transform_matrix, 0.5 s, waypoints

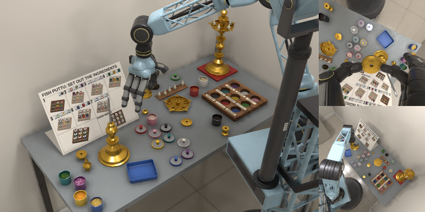R 410 496 344, -2 0 -100, -64 77 1, 45, tips 0 -36 159, 30 95 176, 0 32 161, -30 98 175. Base. Camera -792 842 1284, 74 -25 -63, -32 -95 0
matrix: -0.772 -0.636 -0.019 0.410 -0.636 0.772 -0.003 0.496 0.016 0.010 -1.000 0.344; gripper: 0.045; thumb: 0.000 -0.036 0.159; index: 0.030 0.095 0.176; middle: 0.000 0.032 0.161; ring: -0.030 0.098 0.175
base: 0.000 0.000 0.000

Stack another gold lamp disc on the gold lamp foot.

matrix: -0.978 -0.210 -0.012 0.467 -0.210 0.978 0.001 0.645 0.011 0.004 -1.000 0.382; gripper: 0.031; thumb: 0.000 -0.024 0.153; middle: 0.000 0.013 0.152
